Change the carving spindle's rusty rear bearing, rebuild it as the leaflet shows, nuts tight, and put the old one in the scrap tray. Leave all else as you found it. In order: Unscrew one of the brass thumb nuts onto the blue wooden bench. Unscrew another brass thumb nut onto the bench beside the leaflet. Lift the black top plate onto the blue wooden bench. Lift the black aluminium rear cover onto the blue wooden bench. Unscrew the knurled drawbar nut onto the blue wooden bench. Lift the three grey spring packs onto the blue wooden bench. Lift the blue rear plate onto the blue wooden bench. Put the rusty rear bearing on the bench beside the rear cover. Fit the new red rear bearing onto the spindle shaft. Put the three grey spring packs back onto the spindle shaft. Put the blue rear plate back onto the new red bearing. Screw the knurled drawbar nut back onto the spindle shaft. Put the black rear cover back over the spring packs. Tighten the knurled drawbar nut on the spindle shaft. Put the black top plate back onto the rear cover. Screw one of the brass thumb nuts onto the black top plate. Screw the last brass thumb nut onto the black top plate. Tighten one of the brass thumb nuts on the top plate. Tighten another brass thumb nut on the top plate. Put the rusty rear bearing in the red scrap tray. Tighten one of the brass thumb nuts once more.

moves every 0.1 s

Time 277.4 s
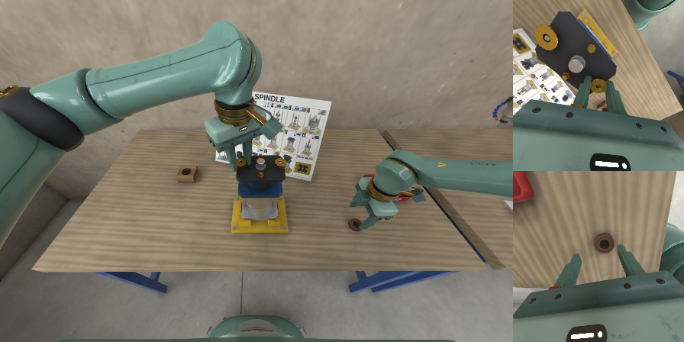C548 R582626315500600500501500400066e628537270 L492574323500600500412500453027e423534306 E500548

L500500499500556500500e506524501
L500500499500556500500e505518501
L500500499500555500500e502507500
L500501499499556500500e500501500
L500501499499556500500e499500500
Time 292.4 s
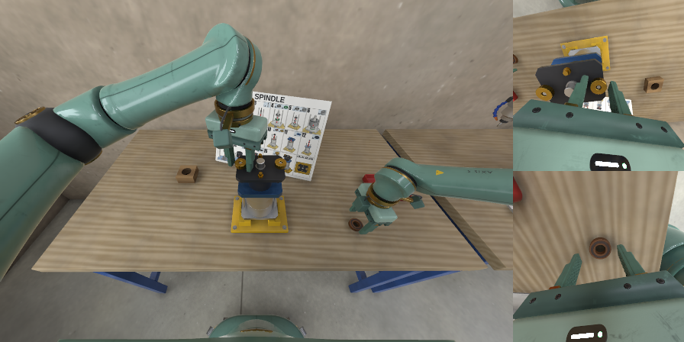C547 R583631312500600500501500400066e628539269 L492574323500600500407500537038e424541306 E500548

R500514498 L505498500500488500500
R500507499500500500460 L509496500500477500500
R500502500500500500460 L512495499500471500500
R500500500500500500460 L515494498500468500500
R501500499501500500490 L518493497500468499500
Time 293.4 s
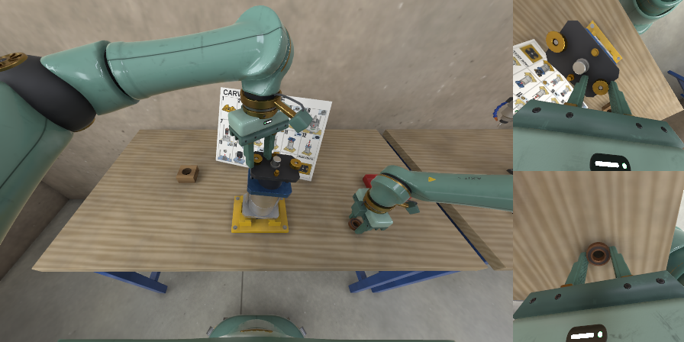C547 R583635312500600500501500400040e628541270 L503570323499600500420499440038e434523307 E500548

L518494499500467499500e513488498
R501500500 L517495500501467499500
L516494500501467499500
L516494500500468499500
L516495501500468499500
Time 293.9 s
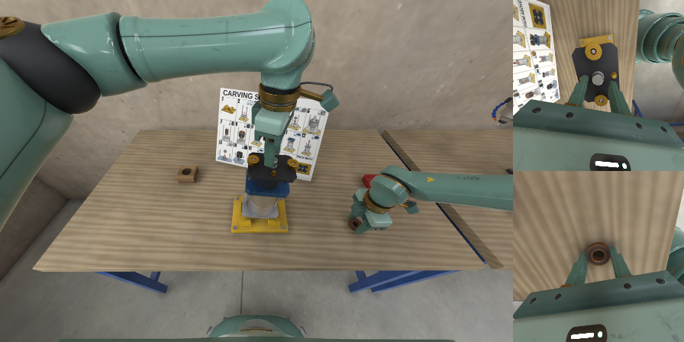C547 R583635312500600500501500400040e627542271 L511568323499600500468499405038e441516305 E500548

L513495500501470499500
L508495499501479499500
L505497499500487500500
L503499500500494500500
L501500500500497500500
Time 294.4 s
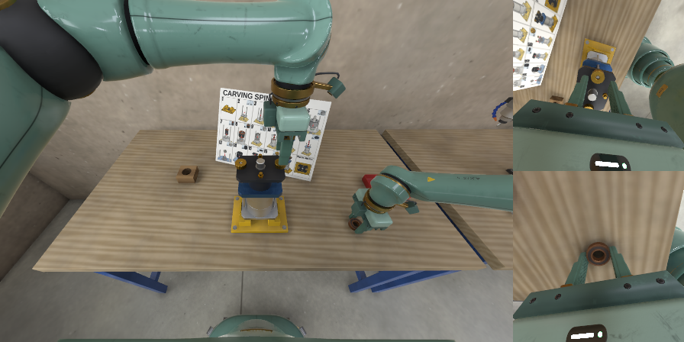C548 R583635312500600500501500400040e627542270 L516566323500600500503500400038e446511303 E500548

hold
L500499499
hold
hold
L500507500
L500514501
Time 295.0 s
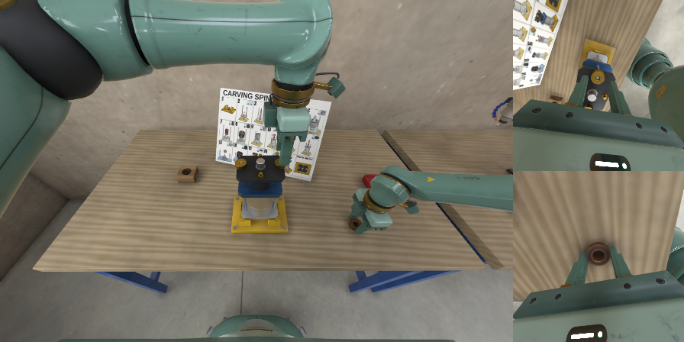C547 R583635312500600500501500400040e627542271 L516567323500600500504500400038e446512304 E500548

L500517501
L500516500
L500511499
L499506499
hold
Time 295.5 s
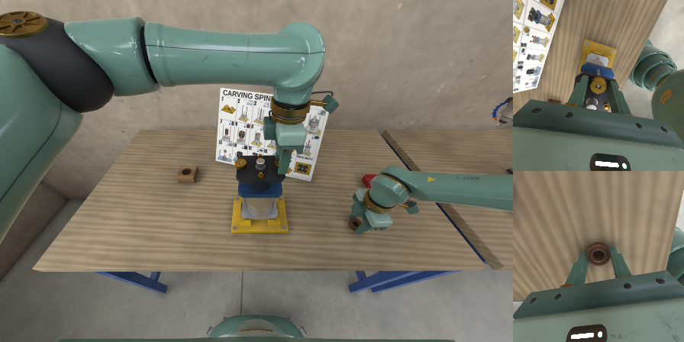C548 R583635312500600500501500400040e627541270 L516574323500600500504500400038e446516305 E500548

hold
L500500500
L500500500500500500462
hold
hold
hold
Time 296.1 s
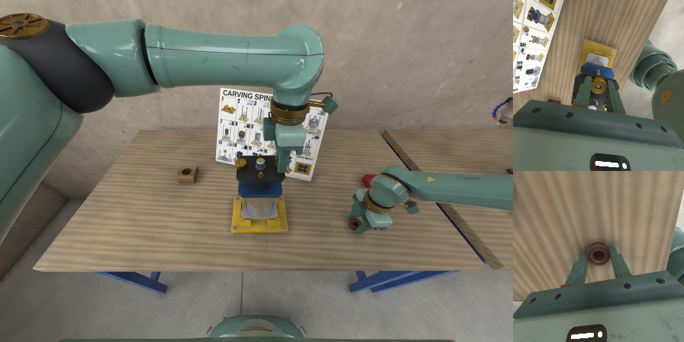C548 R583635312500600500501500400040e627542270 L516575323500600500504500400025e446516305 E500548

L500499500500513500500
L500499500500535500500
L500499500500550499500
L500499500500554499500
L500499500500555500500
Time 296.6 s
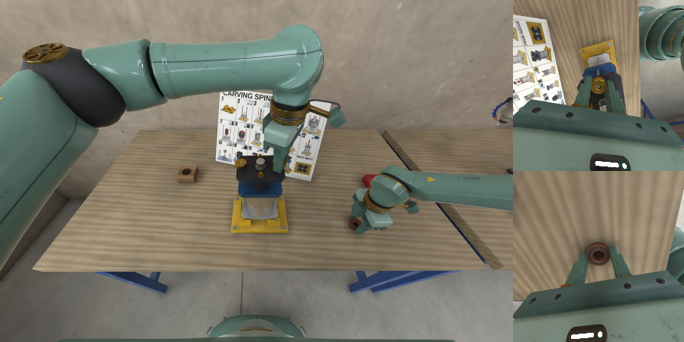C548 R583635312500600500501500400040e627541270 L516575323500600500444500417025e445523307 E500548

L500499500500556500500
L500499500500557499500
L500499500500557499500
L500499500500555499500
L500499500500556499500
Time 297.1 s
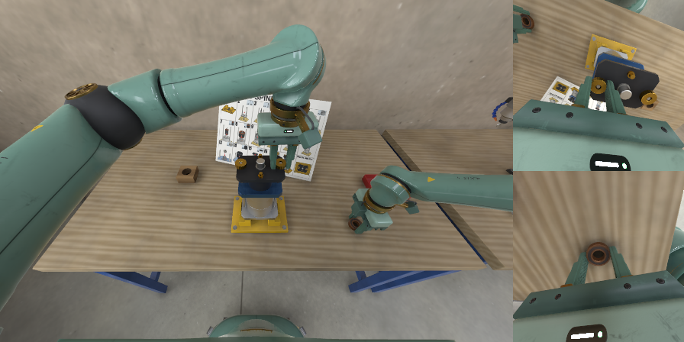C548 R583635312500600500501500400040e627541270 L516575323500600500400500506025e446534308 E500548

L500499500500557500500e506524500
L500499500500557499500
L501499500500557499500e503510499
L501499500500558499500e502500500
L500499499500558500500e500499500
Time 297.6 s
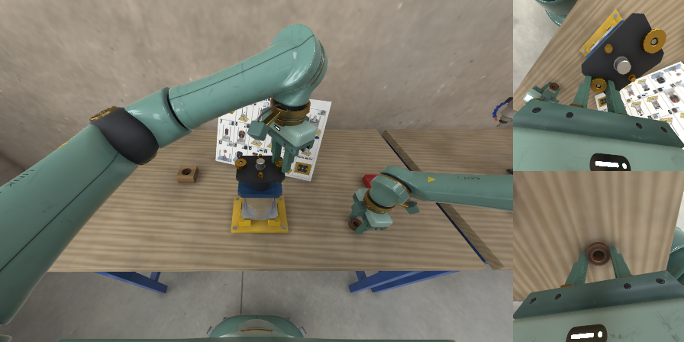C547 R583635312500600500501500400040e627541270 L516574323500600500454500589028e448541308 E500548

L499500500500558500500e500504500
L499500500500545500500
L499500500500524500500
hold
L500500500500503500500
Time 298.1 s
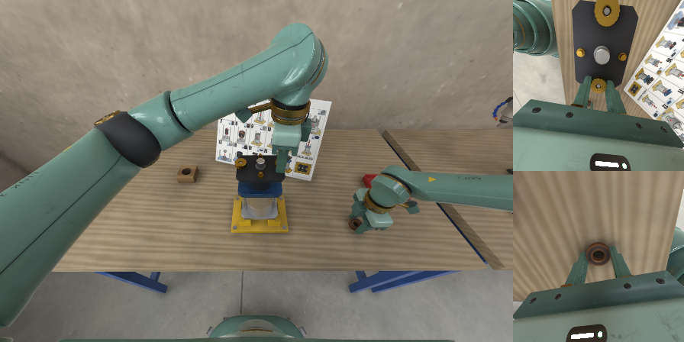C547 R583635312500600500501500400040e627541270 L516574323500600500515500599027e449543307 E500548

hold
hold
L500500500500509500500
L500500501500515500500
L499500501500512500500
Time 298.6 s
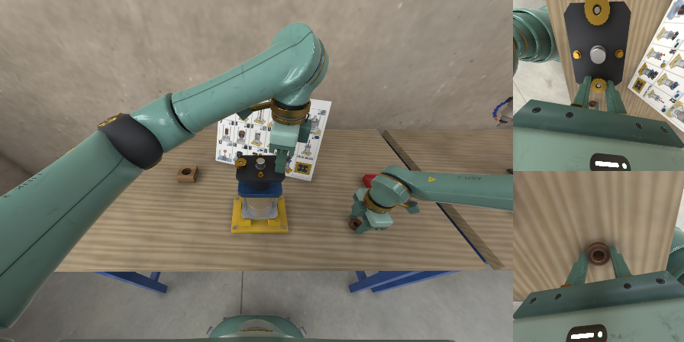C547 R583635312500600500501500400040e627541270 L516574323500600500528500596027e450544307 E500548

L499500501500507500500
hold
hold
R500490500 L500500501500501500511
R501479501
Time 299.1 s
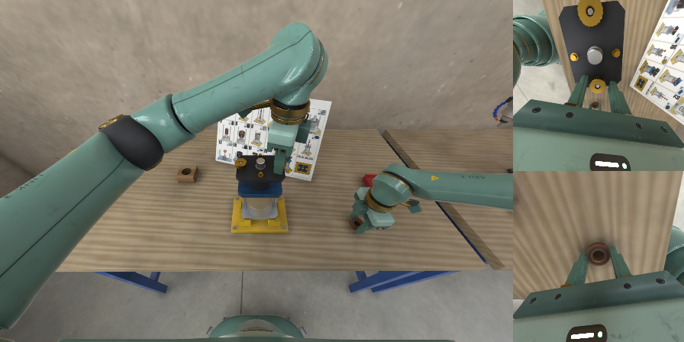C548 R583632312500600500501500400040e628541270 L516574323500600500532500595038e450545307 E500548

R507469508 L500499499500500500500
R515463516 L500497498
R525469525 L500489499
R532479533 L498481499500499500500
R535485538 L491476497500493500500
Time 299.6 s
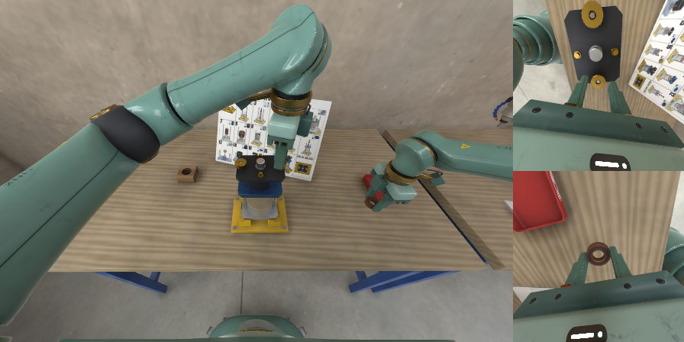C548 R595618324500600500501500400040e629535267 L515569323500600500530500595038e449541307 E500548

R535486538 L482476494500486500500
R534485537 L470486491500476500500e464472500
R535486537501499500500 L461496488500468500500
R535488537 L456501487500465500500
R533492536 L455503487499464500500
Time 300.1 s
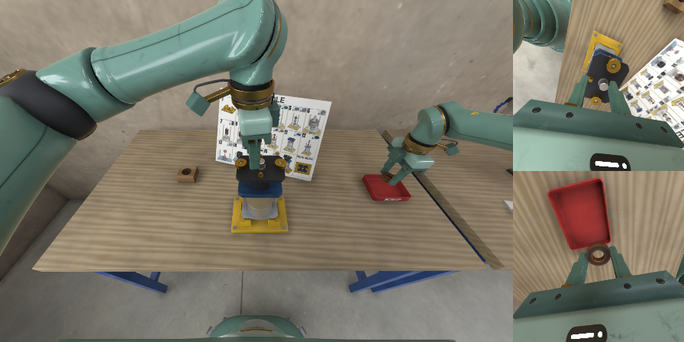C548 R615611345499600500501500400040e624534275 L497564317500600501479499598038e430529307 E500548

R525502528 L455503487499464500500
R516510517 L455503486499464500500
R508511508 L455502486499464501500
R503507502 L455502486499464501500
R501503500 L455502486499464500500
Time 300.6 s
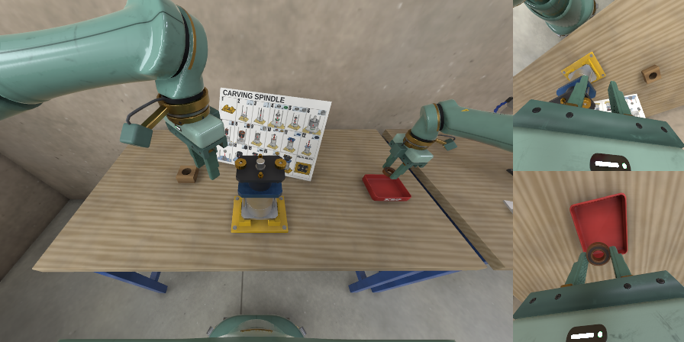C548 R621615351500600500502500400040e618537283 L473566311500600501423500564038e405522298 E500548

R500501499 L455503486499464500500
L455503486499464501500
L456503486499464501500
L461502487500468501500
L468502490500474501500
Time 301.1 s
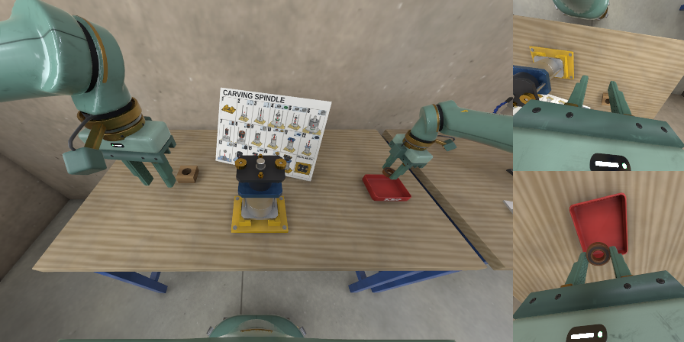C547 R621615351500600500502500400040e618537283 L451567304500600501400500507038e384520281 E500548

L481501494499485500500
hold
hold
L500500500500500501500
hold
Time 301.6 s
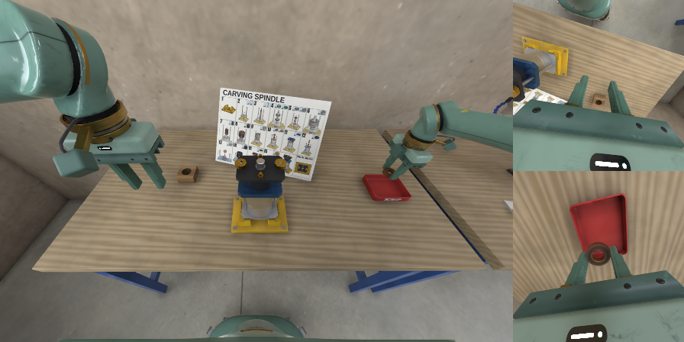C548 R621615351500600500502500400040e618537283 L448568303500600500400500498038e380520277 E500548

R501500499
R504506497
R508514495
R511523494
R512529494
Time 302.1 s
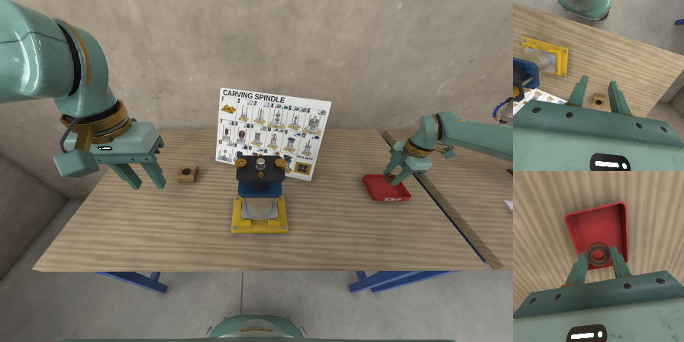C548 R624621349500600500502500400040e618541282 L448568303500600500400500498038e380520277 E500548

R508529496
R503526498
R500519499
R499512499500501500511
R500505500
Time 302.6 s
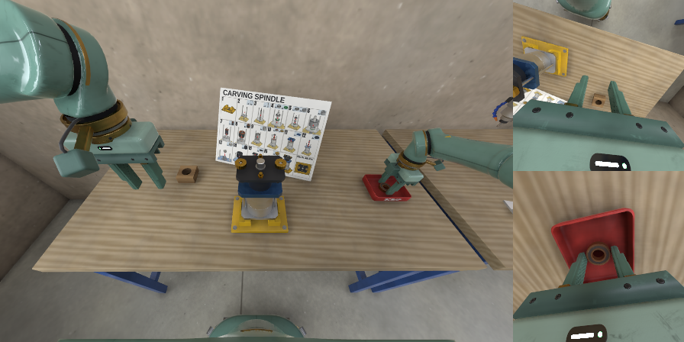C548 R626634348500600500501500400051e616548284 L448568303500600500400500498038e380520277 E500548

hold
hold
R500498499
R500491499
R500484500
R500477500
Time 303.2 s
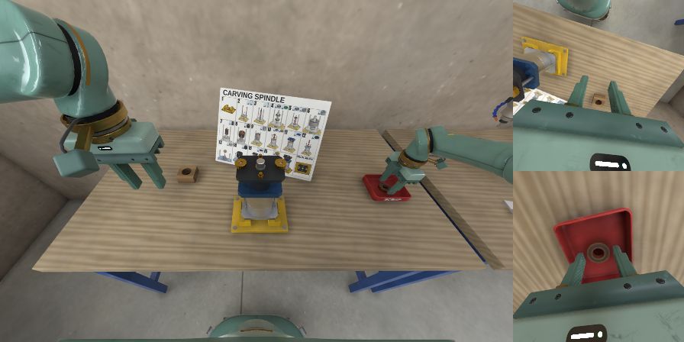C548 R626630348500600500501500400051e617546283 L448568303500600500400500498038e380520277 E500548

R500471500
R500465499e507477494
R500460499
R500456499
R501455499
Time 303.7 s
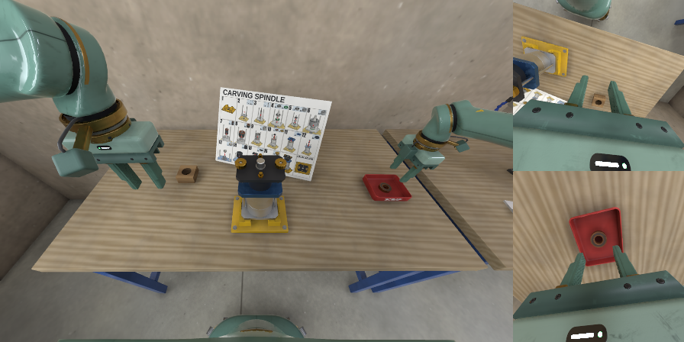C548 R626611348500600500501500400051e621535279 L448567303500600500400500498038e380520277 E500548

R500461499
R500471499
R500484500
hold
hold
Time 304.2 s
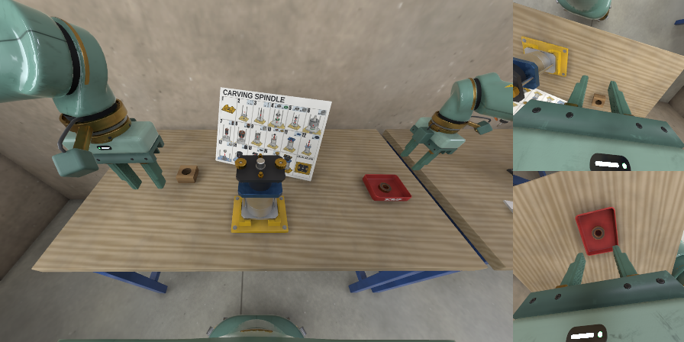C548 R626598348500600500501500400051e622529278 L448568303500600500400500498038e380520277 E500548

hold
hold
hold
hold
hold
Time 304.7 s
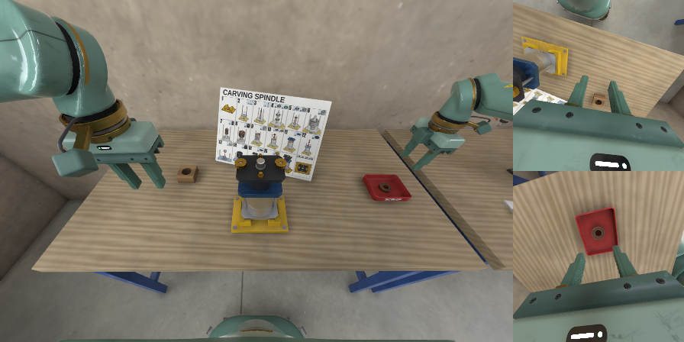C548 R626598348500600500501500400051e622529278 L448567303500600500400500498038e380520277 E500548

hold
hold
hold
hold
hold
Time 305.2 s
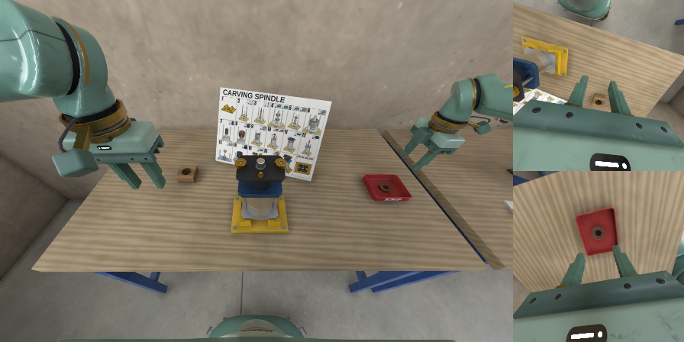C548 R626598348500600500501500400051e622529278 L448567303500600500400500498038e380520277 E500548

done
